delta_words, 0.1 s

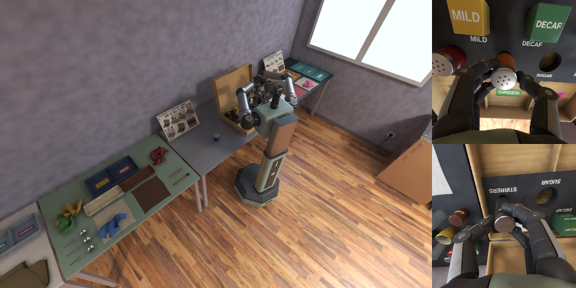R 526 1470 2024, 0 100 -1, -73 0 -68, 28, tips 0 -23 145, 23 5 146, 0 23 147, -23 5 146. L 332 1494 1850, 0 100 0, 73 0 68, 39, tips 0 29 145, 23 -16 146, 0 -28 146, -23 -15 147. Base. Camera 1618, -1 76 65, 100 1 0

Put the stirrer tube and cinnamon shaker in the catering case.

R left 1 down 14 away 1 tipaway 0 close 15t500509497i500498499m500488496r500498499 L down 5 away 1 tipaway 0 close 15t500488497i500504499m500508498r500505499 B500500500
